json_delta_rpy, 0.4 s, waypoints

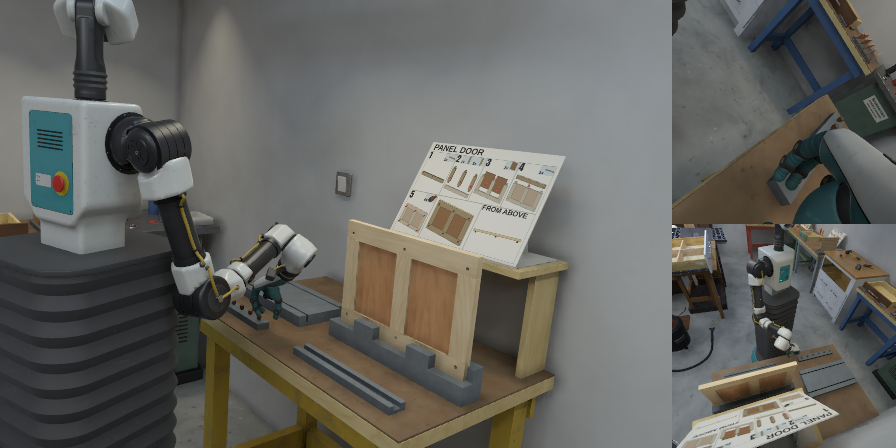R 420 -166 65, 17 1 -99, 0 100 1, 38, tips 15 20 124, 23 73 125, 6 73 125, -10 40 66, -22 39 60. Base. Camera -775 -1045 607, 85 49 -19, 51 -86 8

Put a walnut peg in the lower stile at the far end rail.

{"arm": {"position": {"x": 3.7, "y": -0.2, "z": -2.1}, "rotation": {"roll": 0.0, "pitch": 0.2, "yaw": 0.0}, "thumb": {"thumb_x": -0.1, "thumb_y": -0.4, "thumb_z": -0.2}, "index": {"index_x": 0.7, "index_y": 0.1, "index_z": -0.3}, "middle": {"middle_x": 0.0, "middle_y": -0.2, "middle_z": -0.1}, "ring": {"ring_x": 0.0, "ring_y": -0.1, "ring_z": 0.0}, "little": {"little_x": 0.3, "little_y": 0.0, "little_z": 0.0}}, "base": {"forward": 17.9, "left": -4.9, "turn_left": 9.0}}
